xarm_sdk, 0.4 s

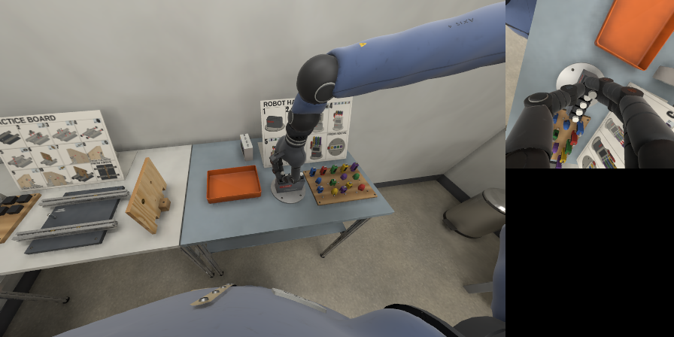R 545 -69 117, 8 8 -99, 79 60 11, 9, tips 0 -19 176, 15 1 174, -15 24 178. Base. Camera 133 3 613, 65 6 -75, 9 -100 0
arm.set_servo_cartesian([544.6, -69.4, 116.8, 173.5, -0.5, 127.3])
arm.set_gripper_position(48)
arm.move_thumb(0.0, -18.9, 175.7)
arm.move_index(15.2, 0.9, 173.8)
arm.move_middle(-15.2, 23.6, 178.2)
base.move(0.0, 0.0, 0.0)

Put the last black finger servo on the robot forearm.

arm.set_servo_cartesian([546.0, -67.8, 114.4, 173.6, -0.5, 127.3])
arm.set_gripper_position(0)
arm.move_thumb(0.0, -9.9, 172.7)
arm.move_index(15.2, -0.4, 173.2)
arm.move_middle(-15.2, 7.2, 172.5)
base.move(0.1, 0.0, 0.0)
